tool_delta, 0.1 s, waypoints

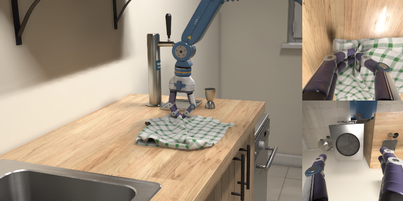R 375 6 1960, 0 100 0, -41 0 -91, 126, tips 0 -75 146, 12 74 147, -12 74 147. L 89 408 1458, -8 100 3, 92 9 -38, 0, tips 0 16 144, 12 -2 146, -12 -1 145. Camera 1340, -1 23 97, 100 4 0

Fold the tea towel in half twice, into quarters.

R499500500500500500500 L500499502500499500530t500508501i500479501m500478501
